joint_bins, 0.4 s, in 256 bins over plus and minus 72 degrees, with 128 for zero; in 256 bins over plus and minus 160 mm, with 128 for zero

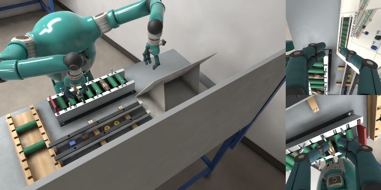R joints 129 59 -78 96 -61 103 -3, 459 -121 166, -18 -6 -98, -32 -94 12, 18, tips 0 -18 146, 12 17 146, -12 17 147. L joints 141 87 -97 100 -66 96 41, 486 307 184, -1 0 -100, 100 0 -1, 35, tips 0 27 145, 12 -26 147, -12 -26 147. Torso joints 388. Base. Camera 1207 -290 984, -52 40 -75, 56 82 5

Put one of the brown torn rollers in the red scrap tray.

130 131 130 165 112 114 144 73 128 123 128 128 133 128 128 133 128 128 128 128 128 128 128 128 71 128 128 128 128 128 128 128 128 128 128 128 128 128
